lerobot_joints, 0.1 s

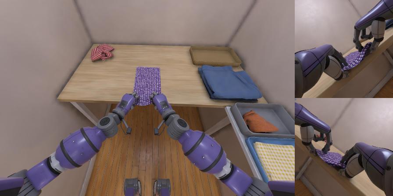R joints 25 27 -40 109 -39 -27 61, 487 -35 822, 61 23 -75, 71 26 66, 15, tips 15 32 125, 24 62 125, 6 63 125, -10 40 66. L joints 29 36 -44 108 -43 -24 74, 492 67 813, 60 -26 -76, -70 30 -65, 16, tips 15 -32 124, 24 -62 125, 6 -63 125, -10 -40 66. Torso joints 443. Base. Head 0 54. Camera 154 0 1317, 58 0 -81, 0 -100 0
{"right_j1.pos": 25.0, "right_j2.pos": 26.5, "right_j3.pos": -40.5, "right_j4.pos": 109.4, "right_j5.pos": -39.2, "right_j6.pos": -27.1, "right_j7.pos": 61.5, "right_grip.pos": 16, "right_thumb_x.pos": 15.2, "right_thumb_y.pos": 32.1, "right_thumb_z.pos": 124.6, "right_index_x.pos": 23.5, "right_index_y.pos": 62.2, "right_index_z.pos": 125.3, "right_middle_x.pos": 6.3, "right_middle_y.pos": 62.8, "right_middle_z.pos": 125.2, "right_ring_x.pos": -10.0, "right_ring_y.pos": 40.2, "right_ring_z.pos": 66.0, "left_j1.pos": 28.9, "left_j2.pos": 35.6, "left_j3.pos": -44.1, "left_j4.pos": 107.7, "left_j5.pos": -42.6, "left_j6.pos": -23.5, "left_j7.pos": 74.0, "left_grip.pos": 17, "left_thumb_x.pos": 15.4, "left_thumb_y.pos": -31.5, "left_thumb_z.pos": 124.5, "left_index_x.pos": 23.6, "left_index_y.pos": -62.3, "left_index_z.pos": 125.3, "left_middle_x.pos": 6.1, "left_middle_y.pos": -62.9, "left_middle_z.pos": 125.2, "left_ring_x.pos": -10.0, "left_ring_y.pos": -39.9, "left_ring_z.pos": 66.0, "t1.pos": 442.9, "forward.pos": 0.0, "left.pos": 0.0, "turn_left.pos": 0.0, "pan.pos": 0.1, "tilt.pos": 54.5}

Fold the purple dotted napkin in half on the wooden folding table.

{"right_j1.pos": 24.2, "right_j2.pos": 26.5, "right_j3.pos": -40.0, "right_j4.pos": 109.6, "right_j5.pos": -39.8, "right_j6.pos": -26.6, "right_j7.pos": 61.7, "right_grip.pos": 0, "right_thumb_x.pos": 16.8, "right_thumb_y.pos": 48.6, "right_thumb_z.pos": 118.9, "right_index_x.pos": 22.5, "right_index_y.pos": 54.6, "right_index_z.pos": 122.7, "right_middle_x.pos": 5.8, "right_middle_y.pos": 55.2, "right_middle_z.pos": 122.1, "right_ring_x.pos": -10.0, "right_ring_y.pos": 40.2, "right_ring_z.pos": 63.0, "left_j1.pos": 28.2, "left_j2.pos": 35.8, "left_j3.pos": -43.8, "left_j4.pos": 108.3, "left_j5.pos": -42.9, "left_j6.pos": -23.5, "left_j7.pos": 74.1, "left_grip.pos": 13, "left_thumb_x.pos": 15.3, "left_thumb_y.pos": -33.7, "left_thumb_z.pos": 123.6, "left_index_x.pos": 23.6, "left_index_y.pos": -60.6, "left_index_z.pos": 124.9, "left_middle_x.pos": 6.1, "left_middle_y.pos": -61.3, "left_middle_z.pos": 125.1, "left_ring_x.pos": -10.0, "left_ring_y.pos": -40.0, "left_ring_z.pos": 65.4, "t1.pos": 442.9, "forward.pos": 0.3, "left.pos": 0.0, "turn_left.pos": 0.0, "pan.pos": 0.0, "tilt.pos": 54.5}
